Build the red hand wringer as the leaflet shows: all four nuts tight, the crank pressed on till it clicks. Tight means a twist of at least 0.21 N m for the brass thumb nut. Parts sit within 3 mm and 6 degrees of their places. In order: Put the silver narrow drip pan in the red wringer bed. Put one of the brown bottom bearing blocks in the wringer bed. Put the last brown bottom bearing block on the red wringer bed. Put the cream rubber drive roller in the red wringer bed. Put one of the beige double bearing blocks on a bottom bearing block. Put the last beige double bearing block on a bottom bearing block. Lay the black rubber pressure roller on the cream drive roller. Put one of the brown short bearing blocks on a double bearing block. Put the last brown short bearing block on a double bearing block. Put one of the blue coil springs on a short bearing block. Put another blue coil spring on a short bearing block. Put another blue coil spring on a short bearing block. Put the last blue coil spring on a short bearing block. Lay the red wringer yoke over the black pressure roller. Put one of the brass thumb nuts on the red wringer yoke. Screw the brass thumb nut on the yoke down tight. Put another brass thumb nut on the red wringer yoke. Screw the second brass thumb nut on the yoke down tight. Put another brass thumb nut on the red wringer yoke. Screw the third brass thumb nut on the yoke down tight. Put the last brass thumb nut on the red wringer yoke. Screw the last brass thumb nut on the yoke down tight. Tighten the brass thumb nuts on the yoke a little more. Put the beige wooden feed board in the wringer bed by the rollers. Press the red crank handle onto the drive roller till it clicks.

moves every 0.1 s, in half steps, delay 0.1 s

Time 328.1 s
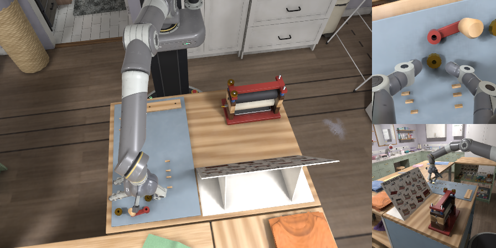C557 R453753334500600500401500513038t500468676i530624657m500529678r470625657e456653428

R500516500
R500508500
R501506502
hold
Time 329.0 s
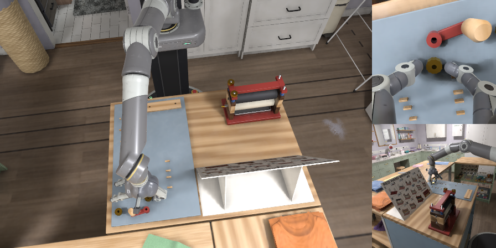C557 R453756334501600499401501513034t500470676i530624657m500527678r470625657e456655427

Rm500496501
Rt500505500
R497504499t500501500m500500501
Rt500506498i500498502m500491497r500497502
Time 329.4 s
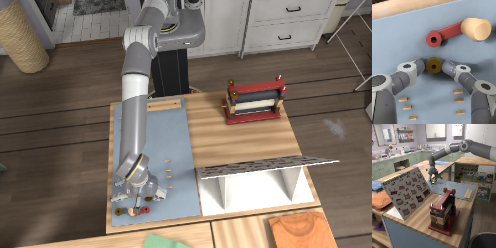C557 R453756334501600499401501513027t500473676i530624657m500523678r470625657e456655427

Rt500513495i500495505m500480492r500493506
Rt500518493i500493506m500473488r500493506
Ri500492506m500477489r500492506
Rt500519493i500492506m500476489r500492506
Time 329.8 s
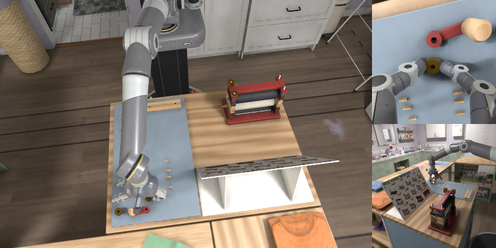C557 R453756334501600500401501513021t500475675i530621661m500519677r470619661e456655427

Ri500492506m500475489r500492506
Rt500520493i500492505m500474489r500492505
Ri500492505r500492505
Ri500492505r500492505
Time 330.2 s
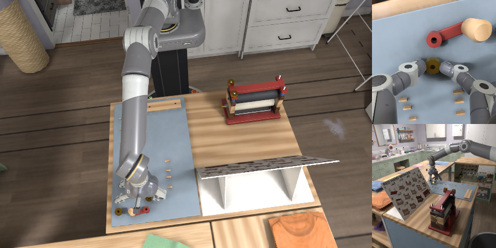C557 R453757334501600500401501513021t500475675i530610668m500519677r470610669e456655427

Rt500519493i500492505m500474489r500492505
R498488501t500517494i500492505m500476490r500493504
R498466501
R507442506500498500500
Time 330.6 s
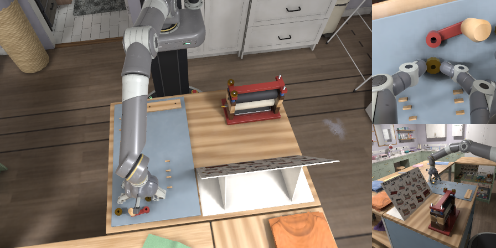C557 R453756334501600500401501513021t500476675i530601674m500520677r470600674e456654427

R521430517500494500500t500515495i500499500m500477491r500498500
R539428529501488502500i500500499m500478491e509430526
R554434540501484502500t500514495m500479491r500498501
R571446552500480500500i500498501r500498501
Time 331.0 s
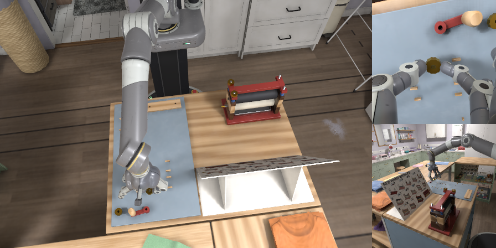C557 R457742338500600499400500508021t500476675i530597675m500520677r470597675e457642432

R587456565502476499500t500513496i500497501m500480492
R596462572503472501500
R603470571502472499500
R603474571502472499500m500481492
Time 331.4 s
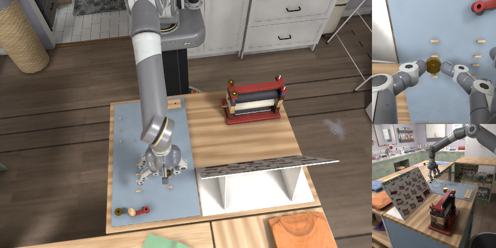C557 R479731353500600499401500487021t500476675i530595676m500520677r470595676e466621444

R599474573503472501500
R600472574502472499500t500512496m500482493
R602470574502472499500m500483493e524464540
R600470574502472499500
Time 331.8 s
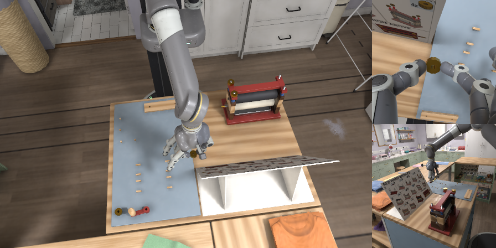C557 R499726366500600499405500468021t500476675i530594676m500520677r470595676e472613451

R597474573502472499500t500511496
R599476573502472499500
R600476574503472501500
R598476575501472502500
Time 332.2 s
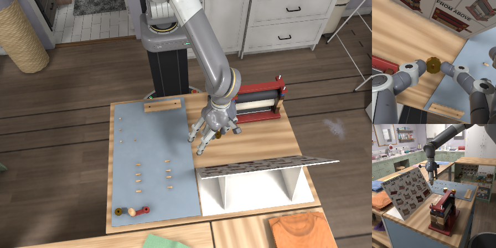C557 R521719382501600500415500448021t500476675i530595676m500520677r470595676e478607460

R599474577500472500500
R598474580502472499500e526490524
R598474575502472499500e525494517
R596476572502472499500
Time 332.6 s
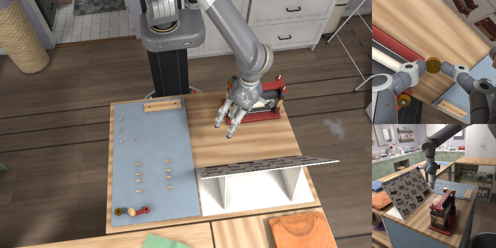C557 R544714399500600500428500431021t500476675i530595676m500520677r470595676e485603466

R598476571502472499500
R600476574502472499500
R600478574500472500500
R594484571499474498500
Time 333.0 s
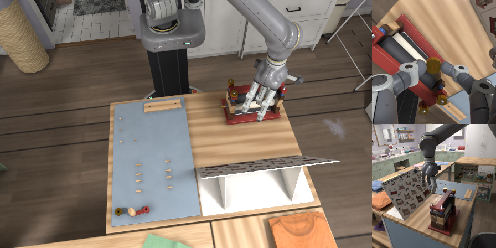C557 R569708417500600501447501415021t500476675i530595676m500520677r470595676e496604470

R582492563499476498500
R560504548502482499500
R536516528502490499500
R516516511
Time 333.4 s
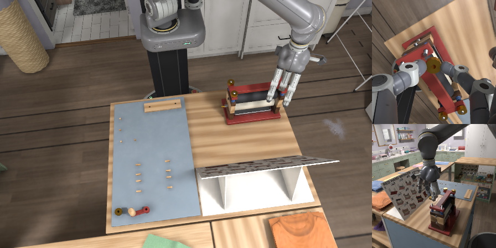C557 R585707428500600501461500408021t500476675i530595676m500520677r470595676e502606471

R503508503
hold
hold
R498502501497500499500
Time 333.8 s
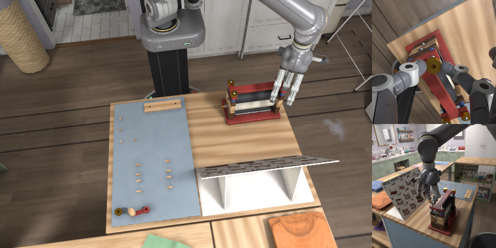C557 R587709430500600501462501408021t500476675i530595676m500520677r470595676e504607471

R499504503495500498500
R500502504495500498500
R498502505496500500500
hold
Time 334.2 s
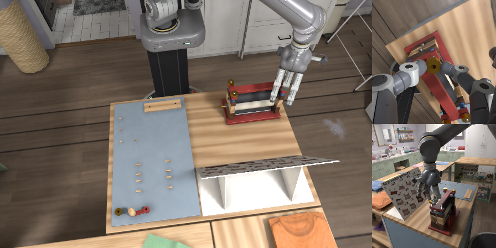C557 R587710430501600498462498408021t500476675i530595676m500520677r470595676e503606473

R499500498
hold
hold
R500502500t500509497m500487495
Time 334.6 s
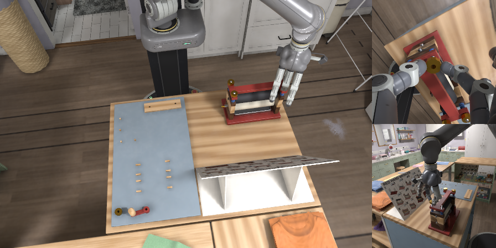C557 R587710430501600497462498408021t500476675i530595676m500520677r470595676e503606473

R500504500t500503499m500495499
R500504500t500499500m500499500
R500504500t500501500m500499500
R499504503t500501500
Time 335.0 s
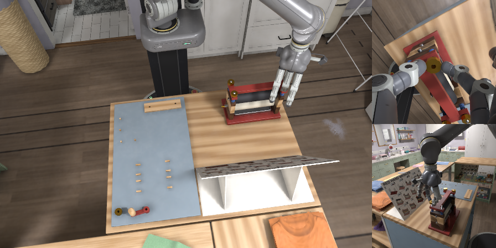C557 R587711430501600497462498408023t500475675i530595676m500521678r470595676e503606472

hold
hold
R500498500m500498499
Rt500498499m500502499
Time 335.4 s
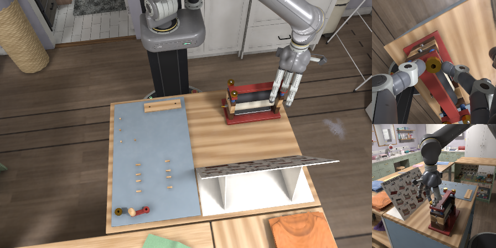C557 R587711430501600497462498408025t500474676i530595676m500522678r470595676e504606472

Rt500496499m500504499
Rt500496499m500504499
Rt500498500i500510495m500504500r500510495
R500502500i500517491m500503501r500519490
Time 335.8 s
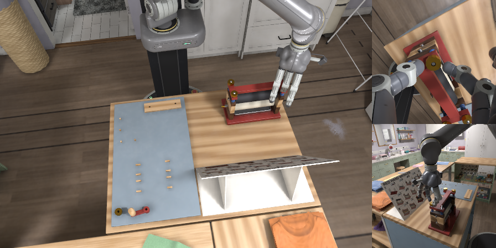C557 R587711430501600497462498408030t500471675i530595676m500525677r470595676e504606472

R502506499503500501500t500499501i500517490r500523486
R504510498507500501500i500516490r500515490
R502508499i500513491
R499504498i500510492r500505496
